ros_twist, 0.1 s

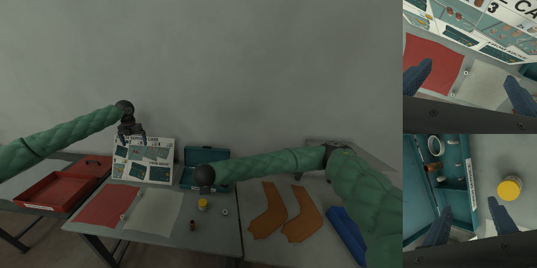R 620 -45 156, 51 -8 -86, -86 5 -52, 54. L 820 352 286, 0 0 -100, 0 -100 0, 110. Camera 156 -1 717, 87 -4 -49, -5 -100 0

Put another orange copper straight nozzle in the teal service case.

right_twist: {linear: {x: -0.051, y: 0.035, z: -0.011}, angular: {x: -0.27, y: 0.15, z: 0.65}}
right_gripper: {position: 0.050}
left_twist: {linear: {x: 0.000, y: 0.000, z: 0.000}, angular: {x: 0.00, y: 0.00, z: 0.00}}
left_gripper: {position: 0.110}
